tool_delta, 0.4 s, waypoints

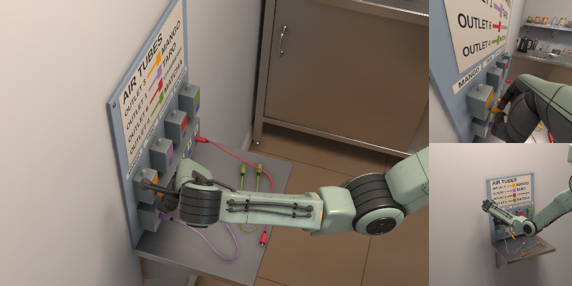R -87 1118 787, -43 89 15, 34 0 94, 1, tips 23 38 129, 25 63 132, 8 54 76, -14 52 67. Camera 1291, 1 77 64, 100 -1 0

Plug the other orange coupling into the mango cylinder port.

R505499501500500500499t502525486i506476482m500500500r500500500
